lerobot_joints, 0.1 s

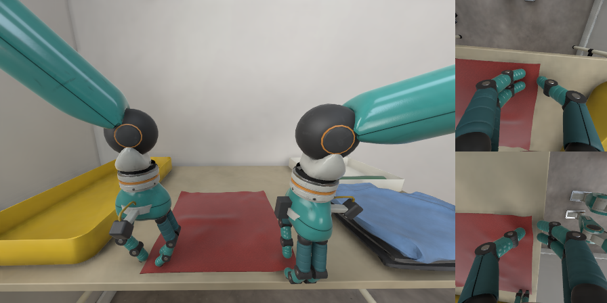R joints 85 51 -88 110 72 -68 -104, 434 -115 26, 11 5 -99, -99 -7 -11, 18, tips 0 -18 145, 12 17 147, -12 17 147. L joints 112 44 -125 100 100 -42 -18, 454 146 19, 2 0 -100, -4 100 0, 18, tips 0 18 146, 12 -17 147, -12 -17 147. Torso joints 467. Base. Head 0 14. Camera 201 0 286, 97 0 -25, 0 -100 0
{"right_j1.pos": 85.0, "right_j2.pos": 51.4, "right_j3.pos": -87.7, "right_j4.pos": 109.7, "right_j5.pos": 71.7, "right_j6.pos": -67.6, "right_j7.pos": -103.6, "right_grip.pos": 15, "right_thumb_x.pos": 0.0, "right_thumb_y.pos": -18.4, "right_thumb_z.pos": 145.3, "right_index_x.pos": 11.5, "right_index_y.pos": 17.3, "right_index_z.pos": 146.8, "right_middle_x.pos": -11.5, "right_middle_y.pos": 16.8, "right_middle_z.pos": 146.6, "left_j1.pos": 111.6, "left_j2.pos": 44.4, "left_j3.pos": -125.1, "left_j4.pos": 100.5, "left_j5.pos": 99.5, "left_j6.pos": -42.0, "left_j7.pos": -18.1, "left_grip.pos": 14, "left_thumb_x.pos": 0.0, "left_thumb_y.pos": 17.8, "left_thumb_z.pos": 145.6, "left_index_x.pos": 11.5, "left_index_y.pos": -17.2, "left_index_z.pos": 146.7, "left_middle_x.pos": -11.5, "left_middle_y.pos": -17.0, "left_middle_z.pos": 146.7, "t1.pos": 467.0, "forward.pos": 0.0, "left.pos": 0.0, "turn_left.pos": 0.0, "pan.pos": 0.1, "tilt.pos": 14.3}

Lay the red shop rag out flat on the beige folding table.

{"right_j1.pos": 85.5, "right_j2.pos": 50.7, "right_j3.pos": -88.1, "right_j4.pos": 107.5, "right_j5.pos": 75.8, "right_j6.pos": -69.2, "right_j7.pos": -108.5, "right_grip.pos": 15, "right_thumb_x.pos": 0.0, "right_thumb_y.pos": -19.2, "right_thumb_z.pos": 145.5, "right_index_x.pos": 11.5, "right_index_y.pos": 17.2, "right_index_z.pos": 146.9, "right_middle_x.pos": -11.5, "right_middle_y.pos": 16.9, "right_middle_z.pos": 146.8, "left_j1.pos": 111.5, "left_j2.pos": 45.2, "left_j3.pos": -125.3, "left_j4.pos": 100.9, "left_j5.pos": 99.1, "left_j6.pos": -41.9, "left_j7.pos": -18.3, "left_grip.pos": 14, "left_thumb_x.pos": 0.0, "left_thumb_y.pos": 18.0, "left_thumb_z.pos": 145.1, "left_index_x.pos": 11.5, "left_index_y.pos": -17.0, "left_index_z.pos": 146.2, "left_middle_x.pos": -11.5, "left_middle_y.pos": -16.8, "left_middle_z.pos": 146.8, "t1.pos": 467.0, "forward.pos": 0.1, "left.pos": -0.2, "turn_left.pos": 0.0, "pan.pos": 0.1, "tilt.pos": 14.3}
